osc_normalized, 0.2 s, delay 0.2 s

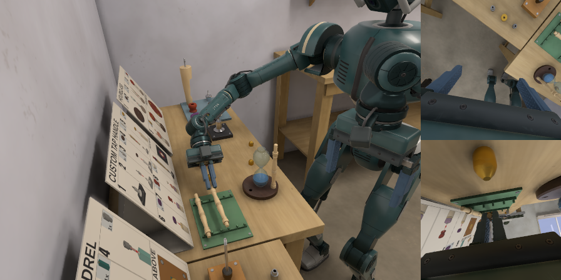R 605 -140 868, 30 78 -55, -94 33 -5, 8. L 519 237 1080, 1 0 -100, 0 -100 0, 110. Base. Camera 946 418 1423, -46 -72 -52, -82 57 -7

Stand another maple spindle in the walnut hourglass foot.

[-0.175, -0.097, 0.180, -0.350, -0.222, 0.119, 0.99, 0.000, 0.000, 0.000, 0.000, 0.000, 0.000, -1.00, 0.000, 0.000, 0.000]
